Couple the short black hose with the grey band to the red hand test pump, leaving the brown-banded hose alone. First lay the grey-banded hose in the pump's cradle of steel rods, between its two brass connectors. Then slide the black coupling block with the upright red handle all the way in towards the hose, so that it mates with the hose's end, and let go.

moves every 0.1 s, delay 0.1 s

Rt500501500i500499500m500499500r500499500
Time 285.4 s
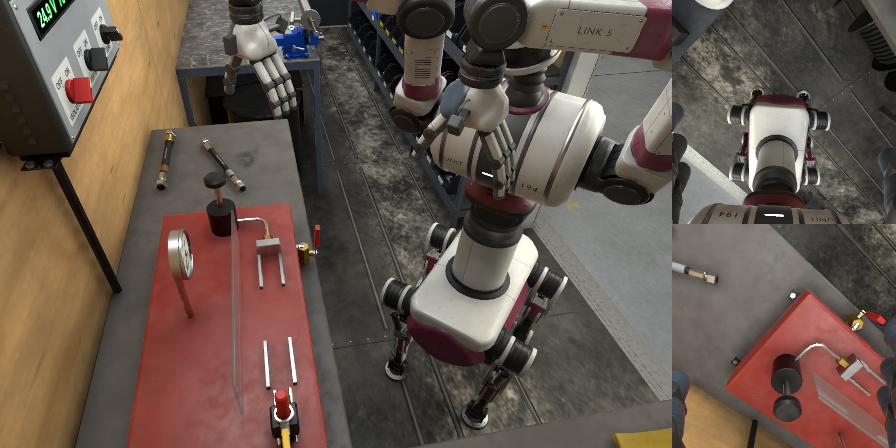C542 R463603462498600499582501442126t500425645i523574647m500574647r477574647e541559460 L552605400500600501420499559126t500576645i523426647m500426647r477426647e630558395

R499500502500502500500t500502501
R496501505500504500500t500508503i500496502m500496502r500496502
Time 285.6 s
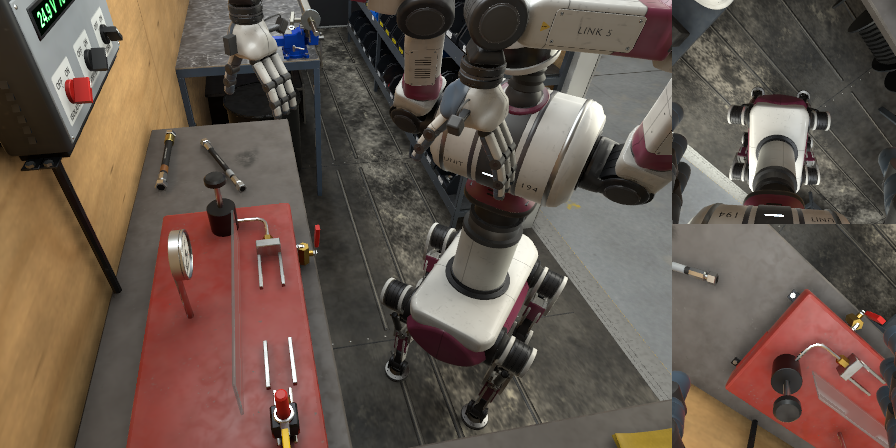C542 R463603462498600499582501442126t500425645i523573647m500573647r477573647e541559460 L552605400500600501420499559126t500576645i523426647m500426647r477426647e630558395

R493502509500507500500t500503500i500499500m500499500r500499500
R490504513500509500500t500510503i500495502m500495502r500495502
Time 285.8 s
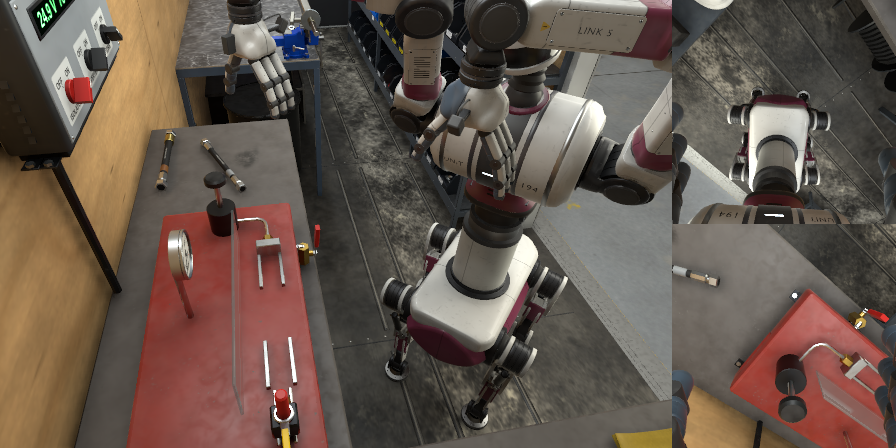C542 R462603463498600499579501439126t500428646i523572648m500572648r477572648e540559460 L552605400500600501420499559126t500576645i523426647m500426647r477426647e630557395

R487505517500513500500t500500498i500498499m500498499r500498499
R484506521500516500500t500501498i500498499m500498499r500498499
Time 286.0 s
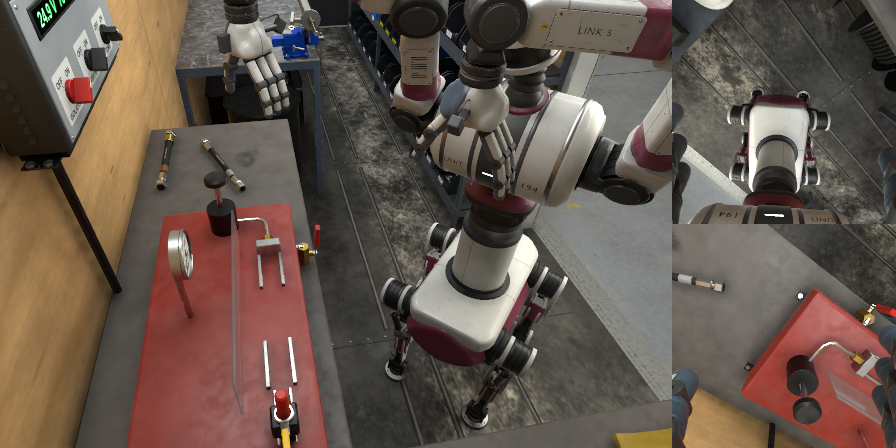C542 R459604466498600499574501433120t500432647i523570648m500570648r477570648e539559461 L552605400500600501420499559126t500576645i523426647m500426647r477426647e630558395

R482507523500517500500i500499499m500499499r500499499e480506498
R482508523500517500500t500501499i500497499m500497499r500497499e478511492
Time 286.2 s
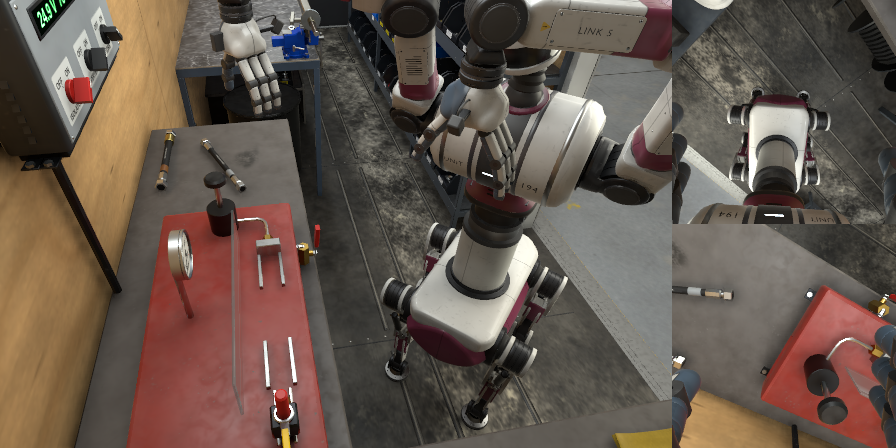C542 R456605471498600499566501424119t500432646i523568647m500568647r477568647e535559462 L552605400500600501420499559126t500576645i523426647m500426647r477426647e630558395

R482509521501518500500t500503499i500496499m500496499r500496499e478511493
R484509521501518500500i500496500m500496500r500496500e480507499
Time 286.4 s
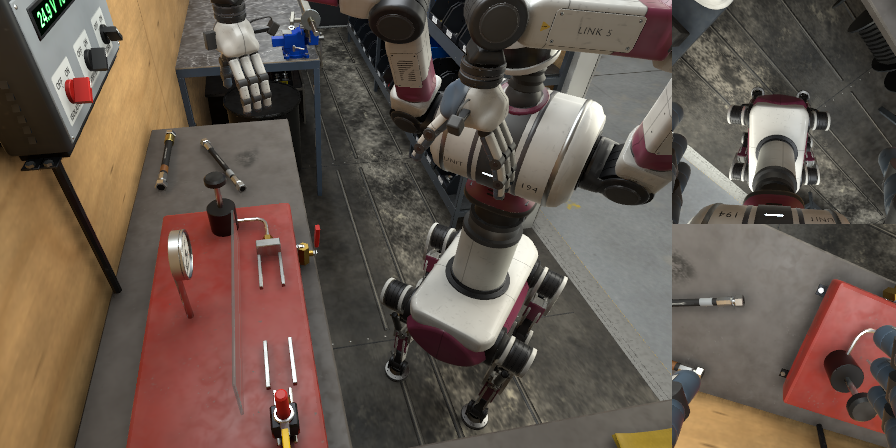C542 R452607475498600500555501417116t500432645i523566647m500566647r477566647e530561460 L552605400500600501420499559126t500576645i523426647m500426647r477426647e630558395

R485509522500517500500t500503500i500496500m500496500r500496500e481505503
R485510523500517501500t500504500i500495500m500495500r500495500
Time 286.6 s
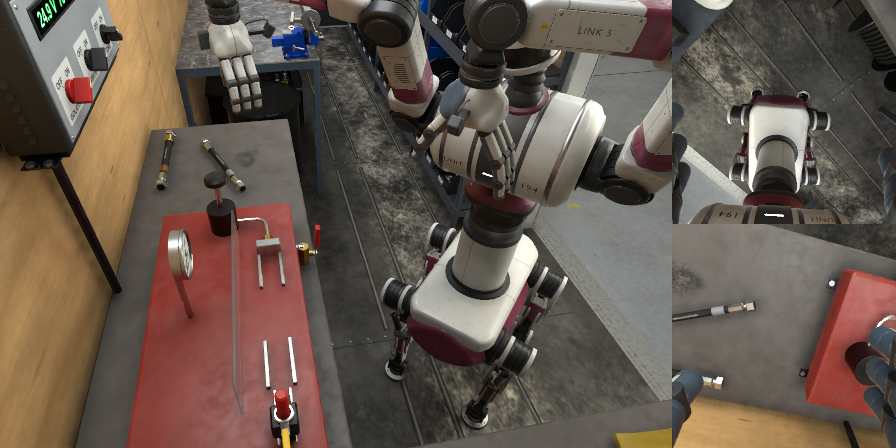C542 R449609480498600500544501410112t500435645i523564647m500564647r477564647e526563460 L552605400500600501420499559126t500576645i523426647m500426647r477426647e630557395

R484511522500518501500t500508500
R485512521500518500500t500504500i500496500m500496500r500496500
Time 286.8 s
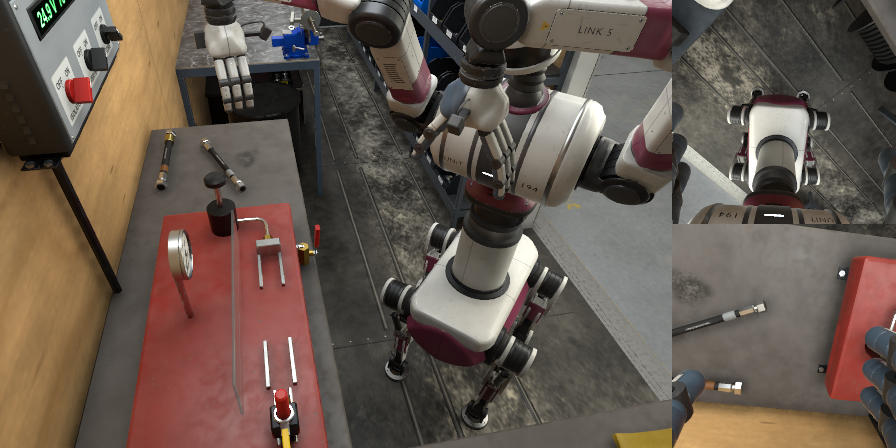C542 R446611484498600500535501406108t500436645i523562647m500562647r477562647e522564461 L552605400500600501420499559126t500576645i523426647m500426647r477426647e630557395

R485512521501517500500t500507500i500495500m500495500r500495500
R485513521501517500500t500502500i500495500m500495500r500495500e480509503
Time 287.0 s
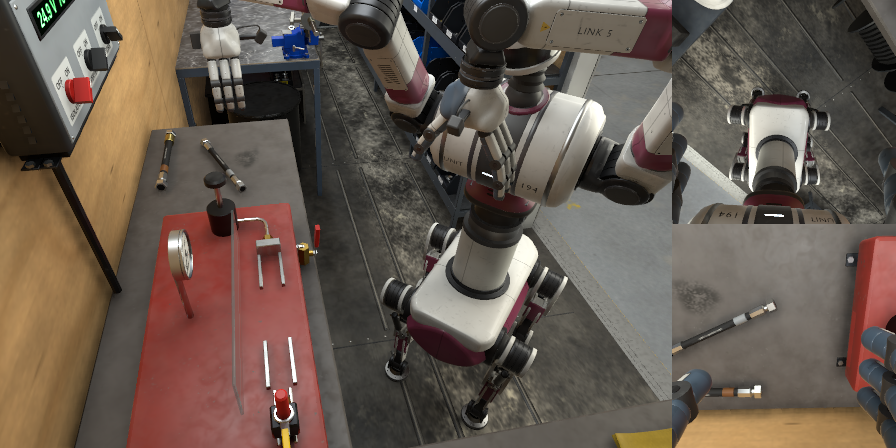C542 R442614489498600501519501402101t500440645i523559647m500559647r477559647e518565463 L552605400500600501420499559126t500576645i523426647m500426647r477426647e630558395

R485514520500518500500t500507500i500495500m500495500r500495500e480510503
R486516519500518500500t500502500i500495500m500495500r500495500e480510504
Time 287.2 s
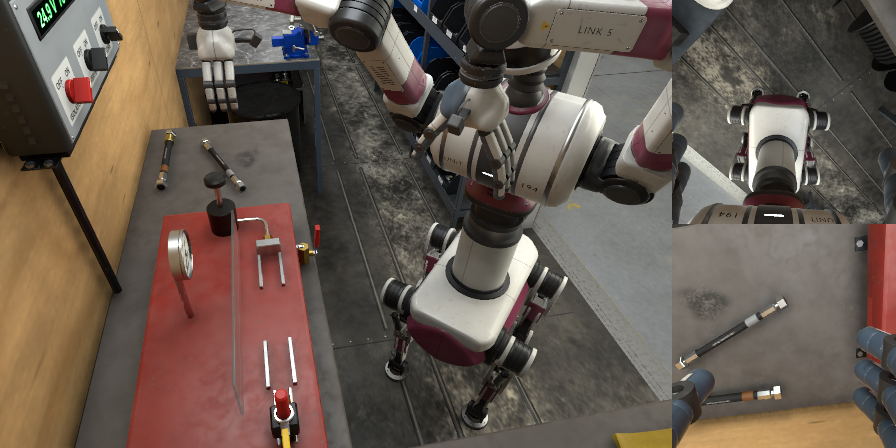C542 R439617494499600501507501400095t500442645i523555647m500555647r477555647e513566464 L552605400500600501420499559126t500576645i523426647m500426647r477426647e630557395

R487516520500517501500t500508500i500495500m500495500r500495500e482509505
R488516520500517501500t500502500i500495500m500495500r500495500
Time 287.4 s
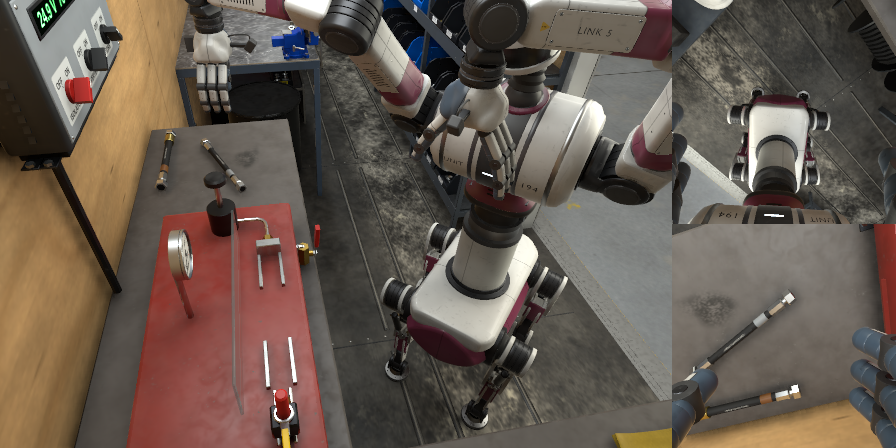C542 R436620498499600501494501400090t500445645i523553647m500553647r477553647e509568465 L552605400500600501420499559126t500576645i523426647m500426647r477426647e630557395

R487517520500518500500t500508500i500495500m500495500r500495500
R487518521500518500500t500502500i500495500m500495500r500495500
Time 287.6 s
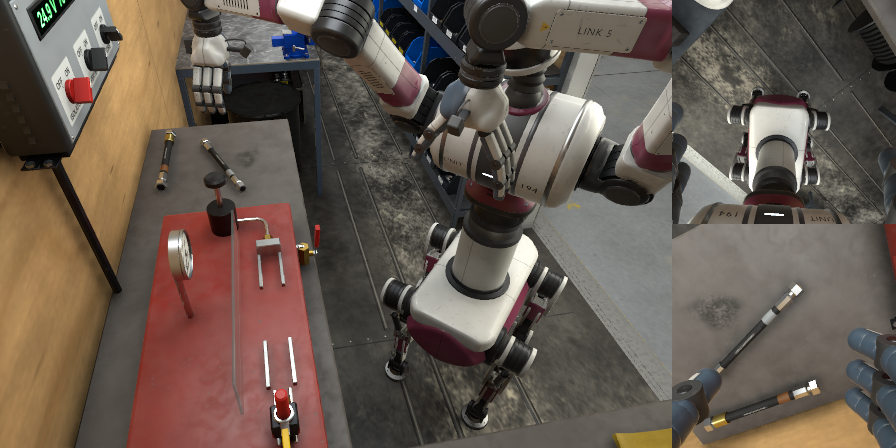C542 R434623502499600501481501402085t500447645i523550647m500550647r477550647e505570466 L552605400500600501420499559126t500576645i523426647m500426647r477426647e630558395

R488518520501517500500t500508500i500495500m500495500r500495500
R488517519501517501500t500502500i500495500m500495500r500495500
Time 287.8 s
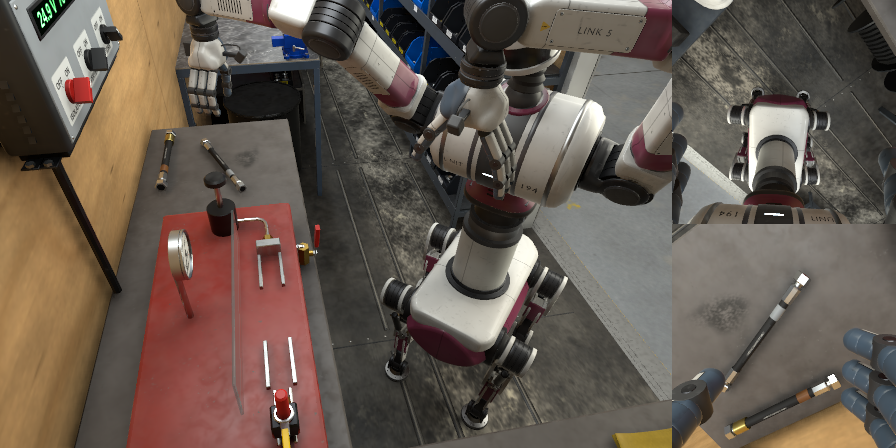C542 R432626505499600501471501404080t500450645i523548647m500548647r477548647e501572468 L552605400500600501420499559126t500576645i523426647m500426647r477426647e630558395

R488518519500517501500t500508500i500495500m500495500r500495500e482513506
R488520519500518500500t500502500i500495500m500495500r500495500
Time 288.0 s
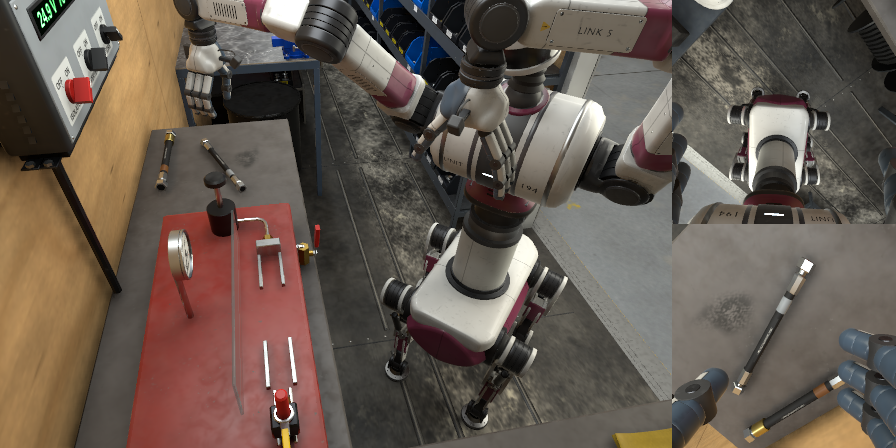C542 R428631510499600502456502410074t500452645i523544647m500544647r477544647e498574469 L552605400500600501420499559126t500576645i523426647m500426647r477426647e630558395

R489521518500518500500t500508500i500495500m500495500r500495500
R490522517500517500500t500503500i500495500m500495500r500495500
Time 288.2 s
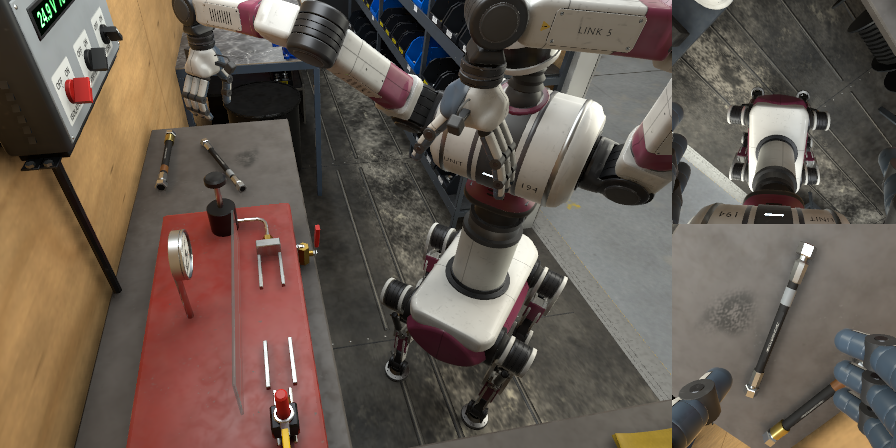C542 R427634513500600502448501415070t500455645i523542647m500542647r477542647e494578471 L552605400500600501420499559126t500576645i523426647m500426647r477426647e630558395

R491522515500517501500t500504500i500495500m500495500r500495500
R492524514500518501500t500504500i500495500m500495500r500495500e487515503
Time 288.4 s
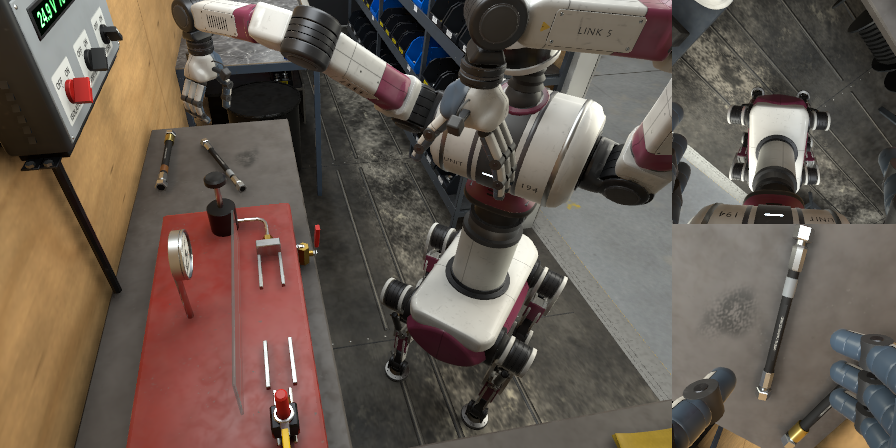C542 R424640518500600502435502424063t500458645i523539647m500539647r477539647e490580473 L552605400500600501420499559126t500576645i523426647m500426647r477426647e630558395

R495527510500518500500t500505500i500495500m500495500r500495500e487517500
R497529506500517500500t500505500i500495500m500495500r500495500e489517496
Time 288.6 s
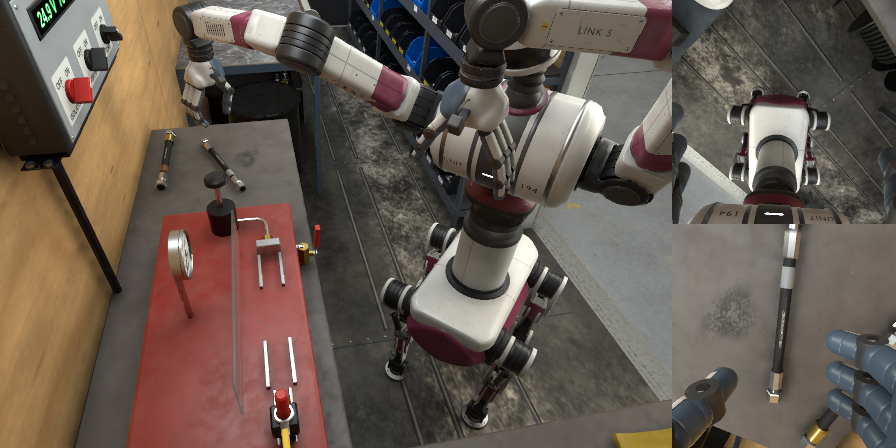C542 R423644520500600502428501431060t500459645i523536647m500536647r477536647e487583474 L552605400500600501420499559126t500576645i523426647m500426647r477426647e630558395

R499529503500513500500t500505500
R501529501t500502500i500499500m500499500r500499500
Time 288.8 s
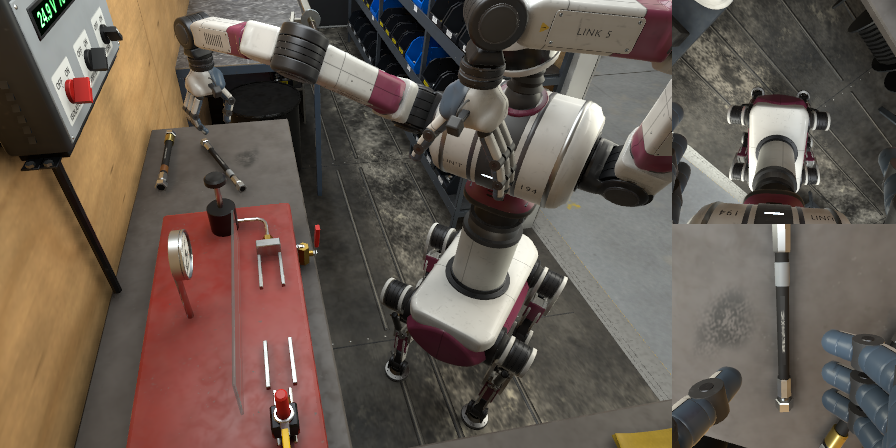C542 R422651521500600502418501443053t500462645i523533647m500533647r477533647e485587473 L551605400500600501420499559126t500576645i523426647m500426647r477426647e630558395

R501528499501502500500t500506499i500497500m500497500r500497500
R499525498t500503500i500499500m500499500r500499500
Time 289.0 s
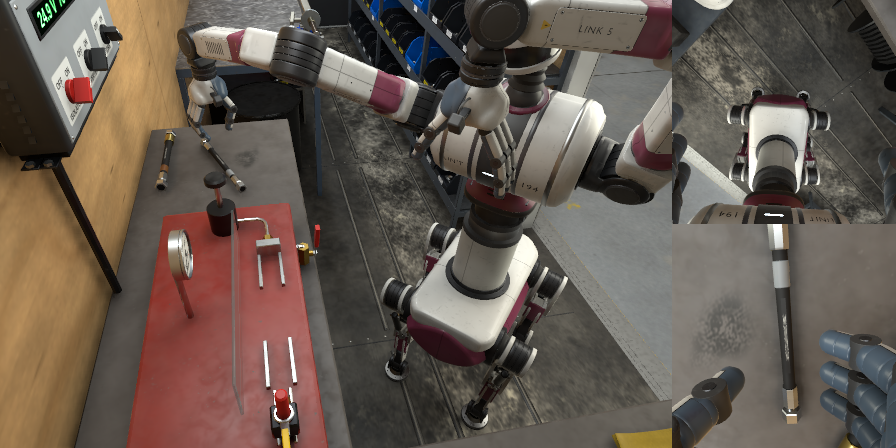C542 R422657522501600502416502445051t500464645i523532647m500532647r477532647e484589473 L552605400500600501420499559126t500576645i523426647m500426647r477426647e630557395

R499520500t500505499i500497500m500497500r500497500
R500516501t500501500i500501500m500501500r500501500e495509499
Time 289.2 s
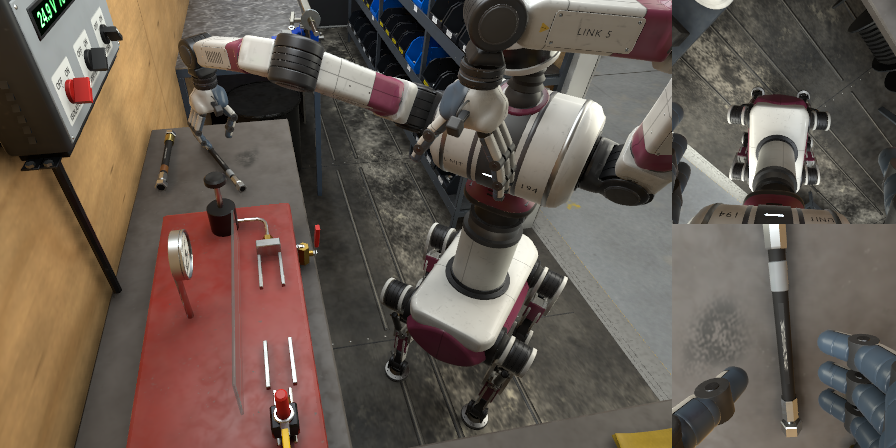C542 R422662521501600503416502446047t500466645i523531647m500531647r477531647e483591472 L552605400500600501420499559126t500576645i523426647m500426647r477426647e630558395

R500512501i500501500m500501500r500501500
R500510500t500499500
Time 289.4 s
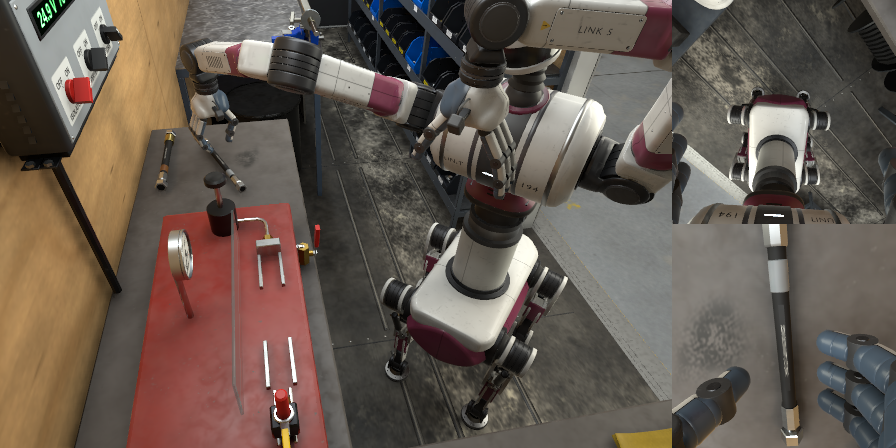C542 R422665522501600503416502446046t500467645i523531647m500531647r477531647e482593472 L552604400500600501420499559126t500576645i523426647m500426647r477426647e630557395

R500506500
R500502500
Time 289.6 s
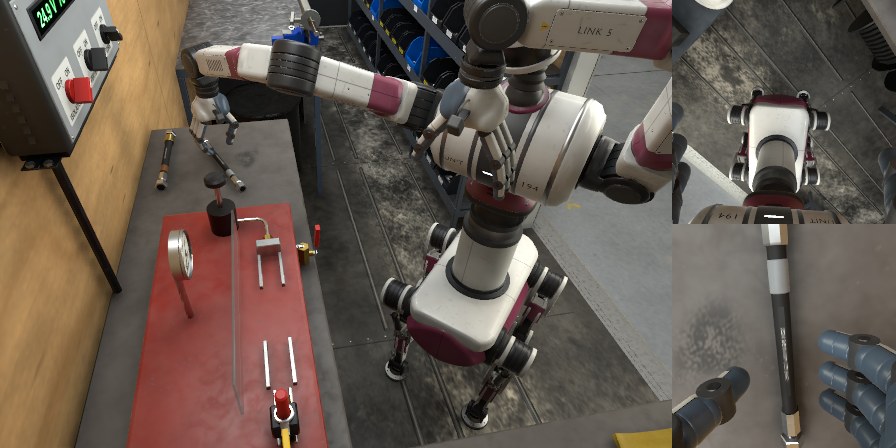C542 R422667522501600503416502446047t500467645i523532647m500532647r477532647e481594471 L552605400500600501420499559126t500576645i523426647m500426647r477426647e630557395

hold
hold
hold
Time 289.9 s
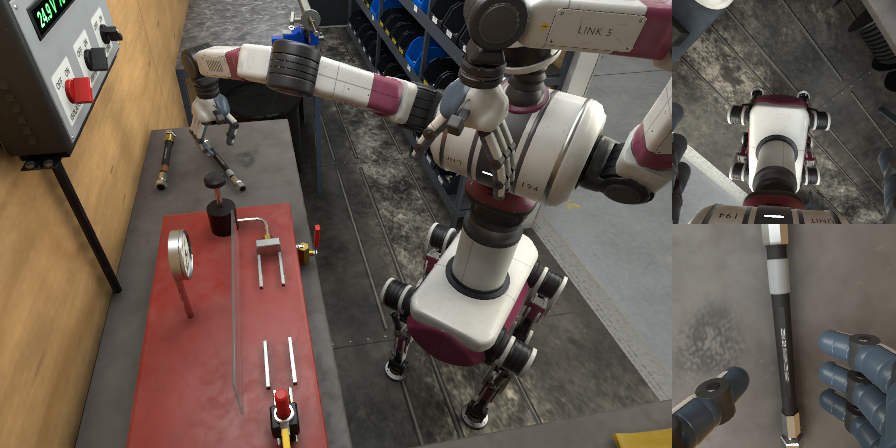C542 R422668522501600503416502446047t500467645i523532647m500532647r477532647e481594471 L552605400500600501420499559126t500576645i523426647m500426647r477426647e630557395

R500505500t500501500i500499500m500499500r500499500
R499510500t500501500i500499500m500499500r500499500
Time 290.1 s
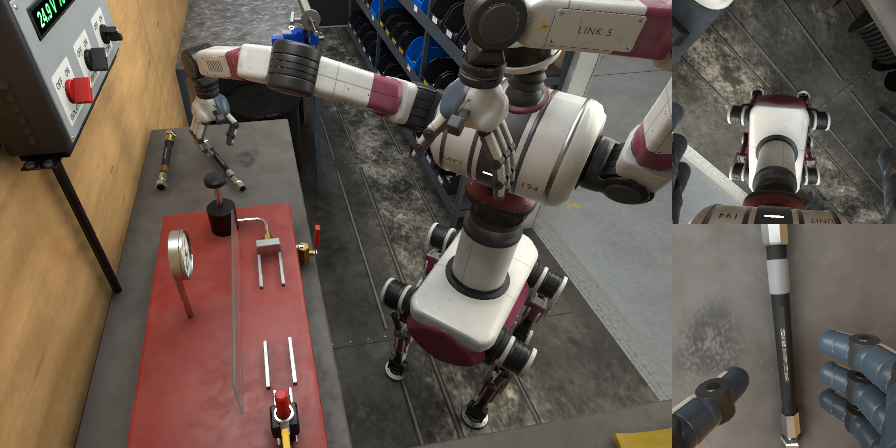C542 R422668522500600503416502446047t500467645i523532647m500532647r477532647e481594471 L552605400500600501420499559126t500576645i523426647m500426647r477426647e630557395

R499515501t500504500i500498500m500498500r500498500
R499516500t500503500i500497500m500497500r500497500
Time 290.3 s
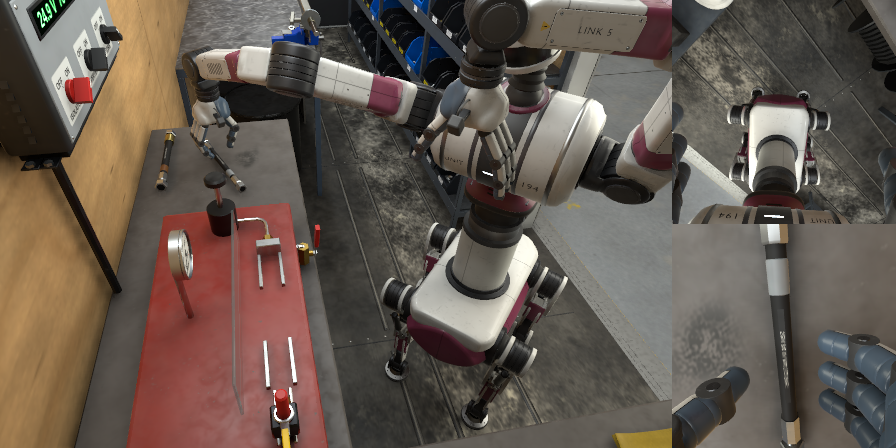C542 R422670522501600503416502446046t500467645i523531647m500531647r477531647e481595471 L552605400500600501420499559126t500576645i523426647m500426647r477426647e630557395

R500517500t500505499
R500517500t500502500i500497500m500497500r500497500e496509499
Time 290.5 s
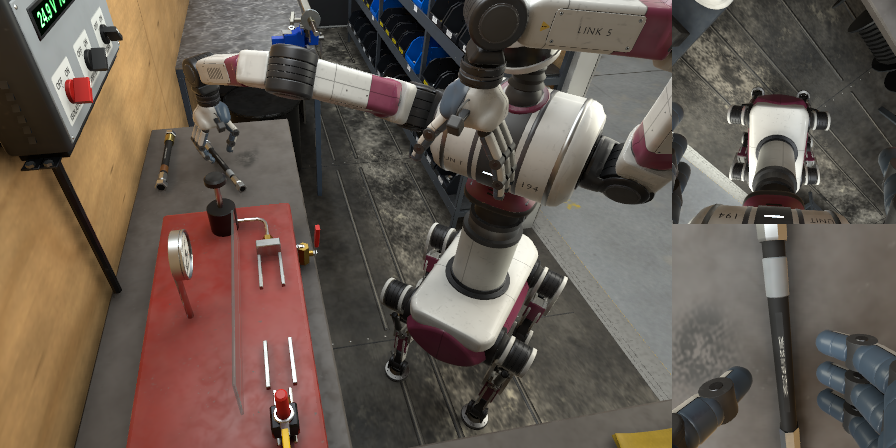C542 R422673522501600503416502446044t500469645i523530647m500530647r477530647e480596472 L552605400500600501420499559126t500576645i523426647m500426647r477426647e630557395

R500517500t500504500e496509499
R500515499t500502500i500497500m500497500r500497500e497507499
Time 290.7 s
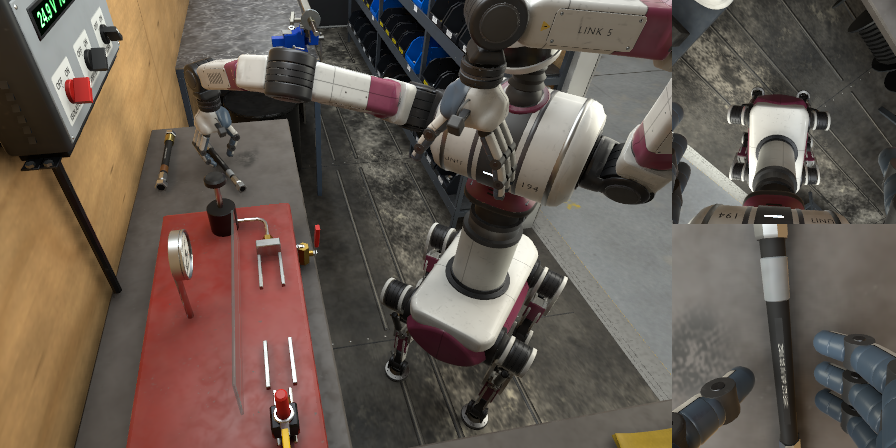C542 R422678522501600503416502446040t500471645i523528647m500528647r477528647e479598472 L552605400500600501420499559126t500576645i523426647m500426647r477426647e630557395

R500510499t500504500e498505499
R500507500t500502500i500497500m500497500r500497500
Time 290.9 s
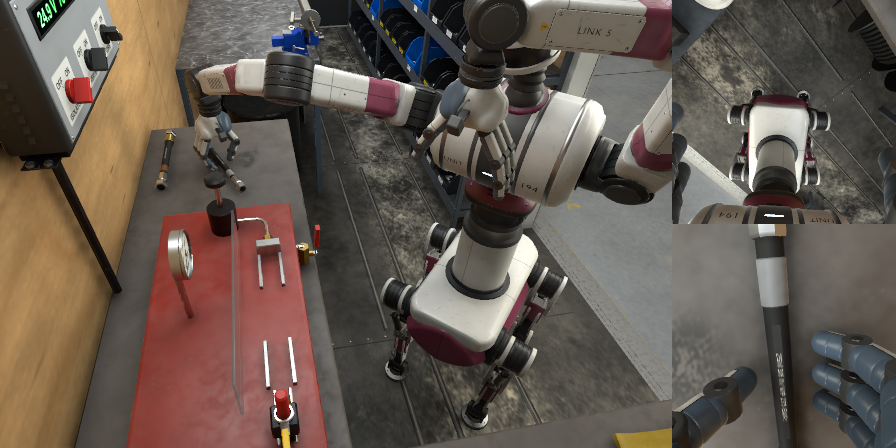C542 R422681522501600503416502446037t500472645i523527647m500527647r477527647e479600471 L552605400500600501420499559126t500576645i523426647m500426647r477426647e630557395

R500505500t500505499
R500504500t500501500
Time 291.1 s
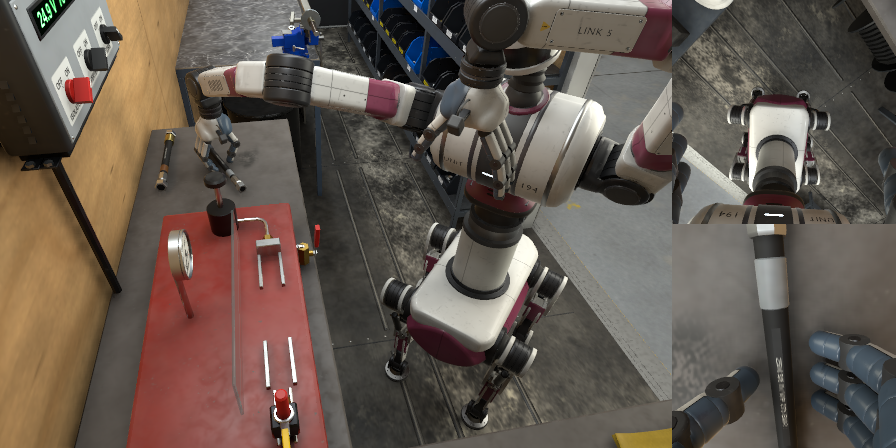C542 R422682522501600503416502446034t500474645i523525647m500525647r477525647e478601471 L552605400500600501420499559126t500576645i523426647m500426647r477426647e630558395

Rt500504499i500498499m500498499r500498499
Rt500499501i500499500m500499500r500499500
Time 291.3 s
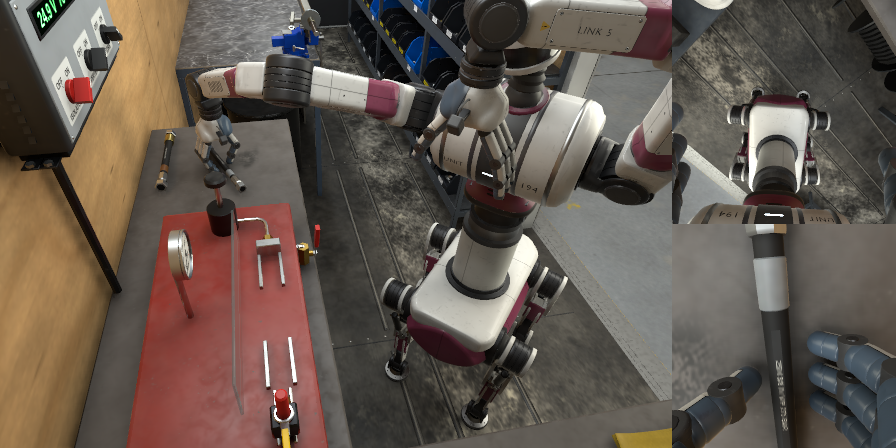C542 R422683522501600503416502446031t500476644i523524647m500524647r477524647e478601471 L552605400500600501420499559126t500576645i523426647m500426647r477426647e630558395

Rt500503501i500496500m500496500r500496500
Rt500503501
Rt500504500i500496500m500496500r500496500
